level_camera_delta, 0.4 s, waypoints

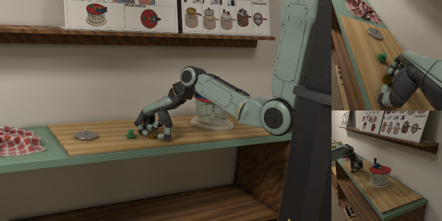R -9 473 1405, 0 100 0, -89 0 46, 22, tips 22 28 129, 22 85 130, 8 52 89, -13 48 80. Camera 1303, 2 25 97, 100 -7 0

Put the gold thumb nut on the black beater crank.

R500500500500499500491t500505500i501491500m500500500r500500500
